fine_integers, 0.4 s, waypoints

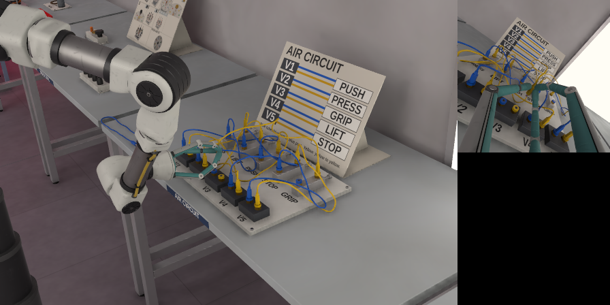R 359 -527 122, 85 -51 -13, -51 -86 9, 4, tips 0 -12 198, 6 5 197, -2 6 197. Base. Camera -893 -1239 902, 77 42 -48, 44 -89 -7
35881,-52728,12169,20434,-4722,17412,423,0,-1192,19797,608,469,19723,-200,560,19664,0,0,0

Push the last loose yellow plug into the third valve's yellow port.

35849,-52729,9054,20440,-4773,17352,1272,0,621,19090,-1395,-737,18716,1314,-940,18759,-12,15,1
